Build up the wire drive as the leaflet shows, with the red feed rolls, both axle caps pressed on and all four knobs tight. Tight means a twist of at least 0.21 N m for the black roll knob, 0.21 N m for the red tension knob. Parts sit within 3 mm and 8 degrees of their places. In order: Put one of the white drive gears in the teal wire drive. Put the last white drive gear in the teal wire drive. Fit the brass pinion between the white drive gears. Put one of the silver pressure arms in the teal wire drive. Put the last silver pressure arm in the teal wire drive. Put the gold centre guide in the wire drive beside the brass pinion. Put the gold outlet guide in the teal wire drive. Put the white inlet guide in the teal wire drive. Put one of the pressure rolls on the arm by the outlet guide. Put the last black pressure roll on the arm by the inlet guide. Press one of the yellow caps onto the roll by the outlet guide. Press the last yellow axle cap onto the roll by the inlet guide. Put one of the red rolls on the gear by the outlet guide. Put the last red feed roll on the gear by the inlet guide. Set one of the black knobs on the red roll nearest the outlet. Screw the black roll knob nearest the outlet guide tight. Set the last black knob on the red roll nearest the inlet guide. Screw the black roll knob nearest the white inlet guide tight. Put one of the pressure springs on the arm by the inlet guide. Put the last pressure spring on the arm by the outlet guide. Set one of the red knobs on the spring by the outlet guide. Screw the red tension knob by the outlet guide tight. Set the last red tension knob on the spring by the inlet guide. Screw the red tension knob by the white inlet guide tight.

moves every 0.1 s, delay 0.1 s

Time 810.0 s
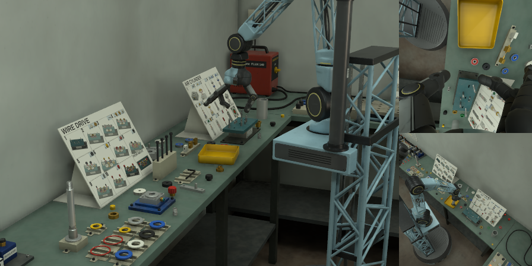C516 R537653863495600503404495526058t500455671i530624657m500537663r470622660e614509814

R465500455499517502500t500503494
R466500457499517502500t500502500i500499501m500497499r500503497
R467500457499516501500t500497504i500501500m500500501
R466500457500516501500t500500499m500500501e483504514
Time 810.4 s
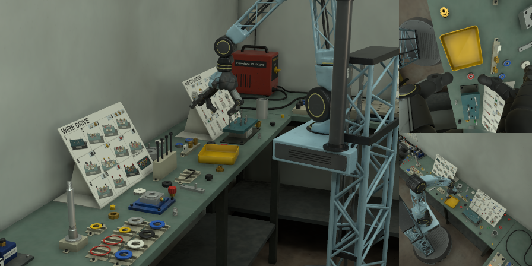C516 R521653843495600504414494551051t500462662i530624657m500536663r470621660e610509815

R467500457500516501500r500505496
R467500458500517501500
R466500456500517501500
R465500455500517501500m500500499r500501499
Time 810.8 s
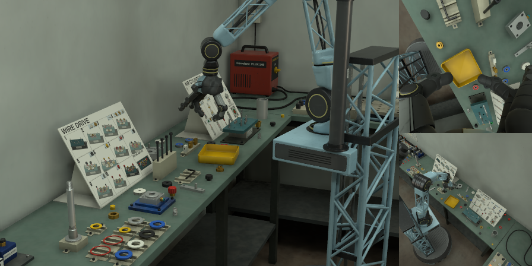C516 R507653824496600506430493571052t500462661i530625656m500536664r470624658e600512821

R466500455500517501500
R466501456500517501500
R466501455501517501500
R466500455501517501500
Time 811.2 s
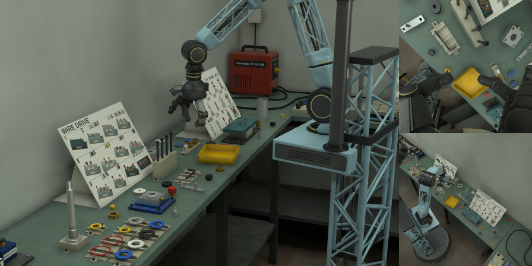C516 R490653802498600508454492589051t500462661i530625656m500536663r470625657e580518822

R465500453500517501500
R463500452500518501500e459518488
R462500452501519501500e458520485
R463500451501519501500e460521479
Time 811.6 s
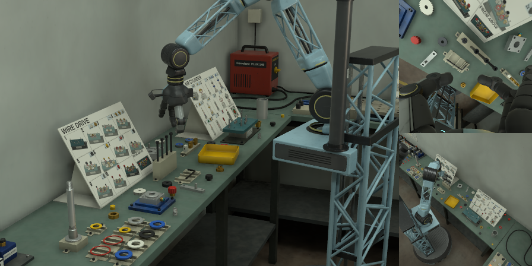C516 R474653781500600510480490598052t500462661i530625656m500536663r470625657e561526816

R463500451501518502500e461523475
R463500450501518502500
R462501451500519501500
R463503452500519501500
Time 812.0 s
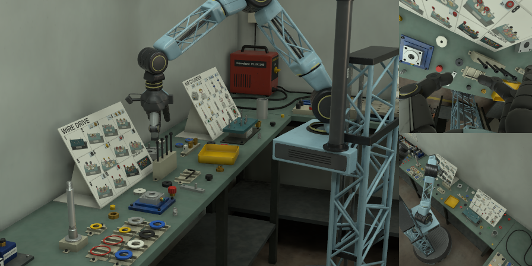C516 R458653759502599512510488599052t500462661i530625656m500536663r470625657e544537804

R471519462500514501500
R482540475500508501500e472529482
R491554489500504502500e477526491
R497559498e481522495
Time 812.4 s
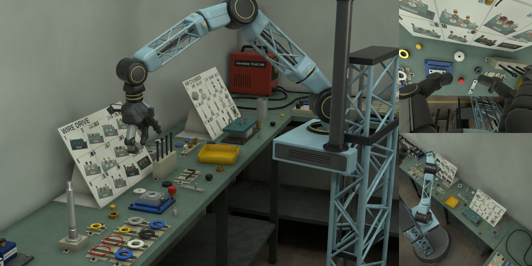C516 R447665745505599512528487595052t500462661i530625656m500536663r470625657e531551794

R501553501e485518497
R501544502e487515498
R501531502
R501520501
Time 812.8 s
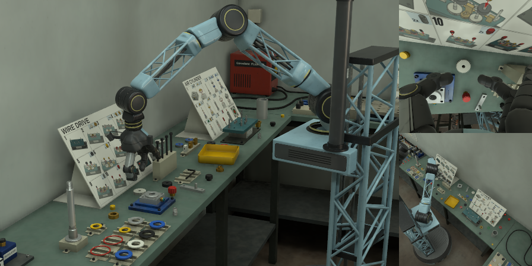C516 R446686744504599512529488595052t500462661i530625656m500536663r470625657e525558793

R501510501
hold
hold
hold
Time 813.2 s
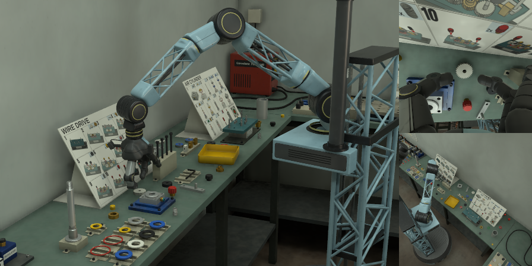C516 R446690745503599512529488595052t500462661i530625656m500536663r470625657e524559792

hold
R502506501
R503513502
R503517502
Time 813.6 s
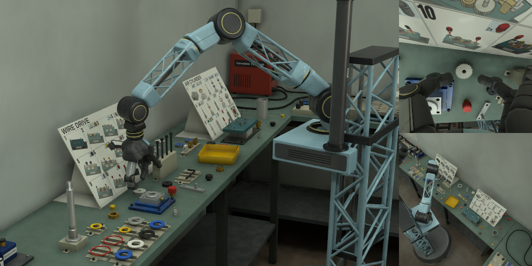C516 R447693745503599512529488595052t500462661i530625656m500536663r470625657e524560792

R502518501
R502516500
R501513500
R501507501t500499501
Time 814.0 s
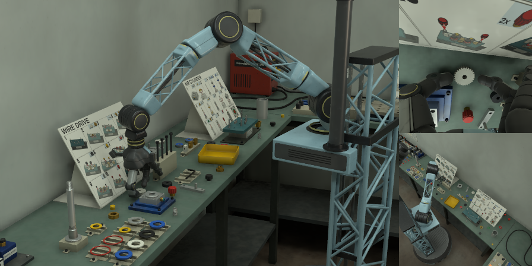C516 R447699745503599511529488595051t500462660i530625656m500536663r470625657e522562791

R501506502t500500499m500498497
Rt500504499m500495497
Rm500495498
R501504503501501499500m500496500
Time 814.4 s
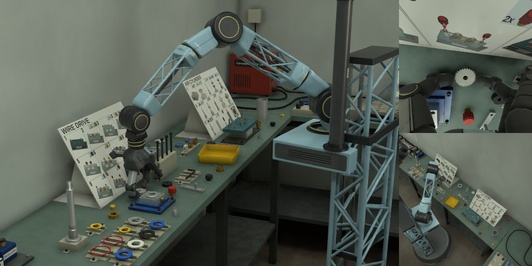C516 R447700745503599510529489595046t500464657i530625656m500533660r470625657e522562792

Rm500495500
R500503501t500503501m500495500
Rt500505502m500495500
Rt500500501m500499499
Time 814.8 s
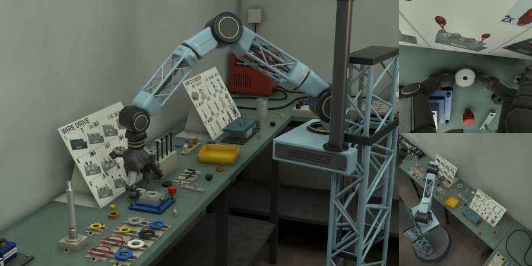C516 R447700745503599510529489595038t500468656i530625656m500529660r470625657e522563792

Rt500502500i500497503m500495497r500497503
R501503502i500494505r500495504
Rt500503500i500494505m500495498r500495505
Rr500496503
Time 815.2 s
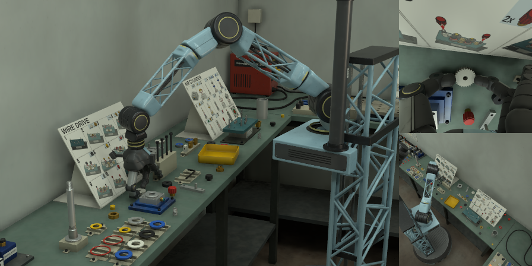C516 R447700745503599511529489595036t500468656i530621660m500528659r470621660e522563792

Ri500495504r500495504
Ri500495504m500496500
Rr500495503
R501502501
R501498501
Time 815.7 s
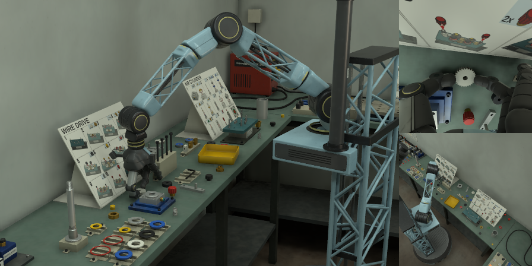C516 R447700745503599511529489595036t500468657i530615665m500527659r470614665e522563791

R501491501e502497504
R500479501
R500466501t500504499i500499501m500494498r500499501
R500453500t500505499i500498501m500493498r500497502
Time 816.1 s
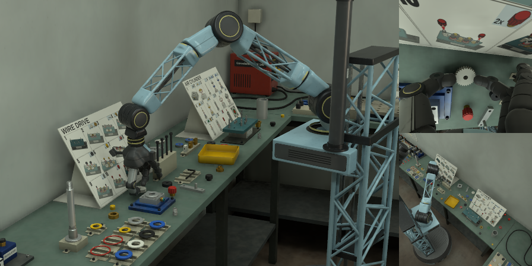C516 R447693745503599511529488595035t500469657i530614666m500527660r470613665e525558793

R501445500i500497502m500492497r500496503e517477506
R500440500t500506498m500491496r500495503e518477507
R502440502i500495503m500490496r500495503e519478506
R510451516500503499500t500506498m500489496r500495503e524475512
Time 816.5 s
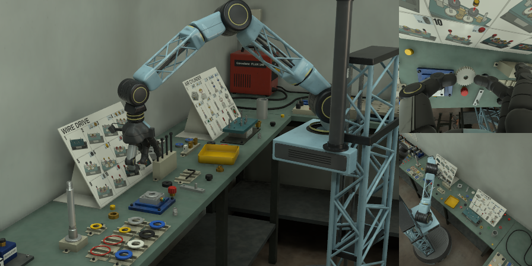C516 R448672745503599511529489595035t500470658i530612667m500527661r470610668e531550795

R520466533500506500500t500507497i500495503m500488495r500495503e528471520
R527482545499508500500t500508497i500494503m500487495r500495503
R531494551499509500500i500494504m500486494r500495503
R532500553499510499500t500509497i500493504r500495503
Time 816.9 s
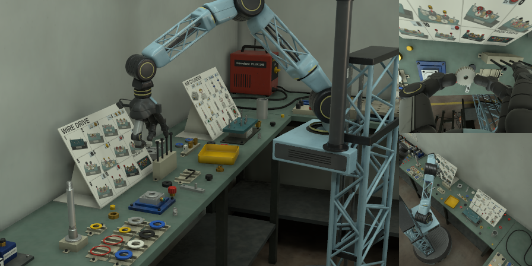C516 R457657760503599510538490592034t500470658i530605671m500527661r470603672e547535805

R533500553499511499500t500509496i500494503m500485493r500495503
R533499554499510500500r500495503e532479521
R533499554500510500500i500496502r500496502e532481520
R533500554500510500500
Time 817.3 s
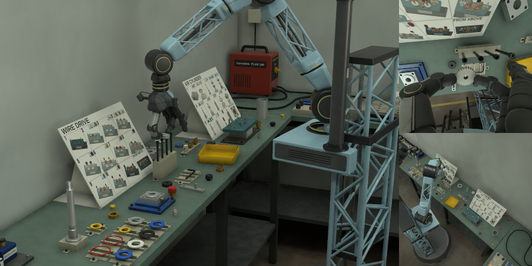C516 R471657784504600508552492585034t500470658i530598675m500527661r470598675e562525814

R533500552499510500500
R532499552499510500500
R532499553499510499500i500498500r500499500
R533500553500510499500
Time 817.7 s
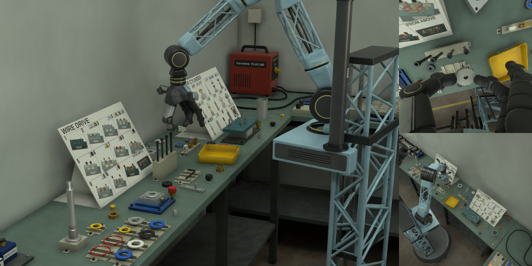C516 R485657807504600505565493576034t500470658i530596676m500527661r470596676e576518819

R533500553500510500500
R533499553500510500500
R532500553500510500500
R532500552500510500500
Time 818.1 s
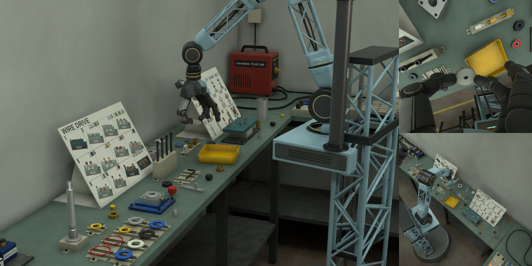C516 R500657830504600504576495565034t500470658i530594676m500527661r470595676e588514821

R533500552500510501500
R533499553500510501500
R533499553500510500500e516498509
R532500553500510500500
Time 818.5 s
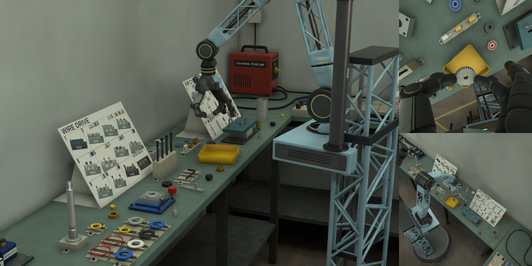C516 R512657851503600502584496554034t500470658i530594676m500527661r470595676e595513823

R532500553500510500500
R533500552500510501500
R533500552500510501500
R533502552500511500500
